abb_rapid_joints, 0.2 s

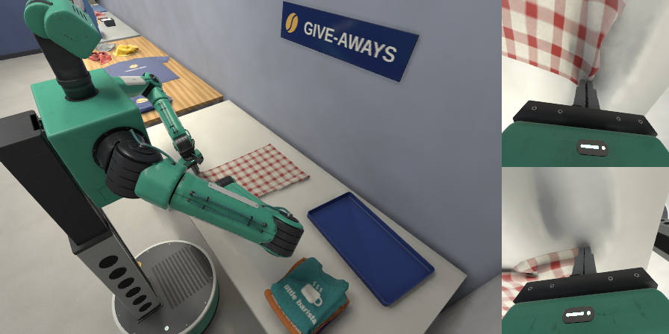R joints 56 47 -106 120 -134 70 -5, 351 -186 14, 0 0 -100, -100 0 0, 0. L joints 64 39 -115 121 38 -70 9, 379 145 28, 18 -1 -98, -98 0 -18, 2. Torso joints 769. Base. Camera 24 -769 950, 45 57 -69, 79 -62 0
T_ROB_R: MoveAbsJ [56.0,46.6,-106.4,120.4,-133.8,69.8,-4.6], vmax, fine, tool0;
T_ROB_R: g_MoveTo 0.0;
T_ROB_L: MoveAbsJ [64.0,38.7,-115.0,121.4,37.6,-70.0,9.4], vmax, fine, tool0;
T_ROB_L: g_MoveTo 2.3;
Set_torso [768.8];
Set_base [0.0,0.0,0.0];

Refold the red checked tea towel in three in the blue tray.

T_ROB_R: MoveAbsJ [56.4,46.8,-106.2,120.9,-133.0,70.3,-4.8], vmax, fine, tool0;
T_ROB_R: g_MoveTo 4.8;
T_ROB_L: MoveAbsJ [64.0,38.8,-115.0,121.4,37.7,-70.0,9.4], vmax, fine, tool0;
T_ROB_L: g_MoveTo 0.7;
Set_base [-0.1,0.1,0.0];
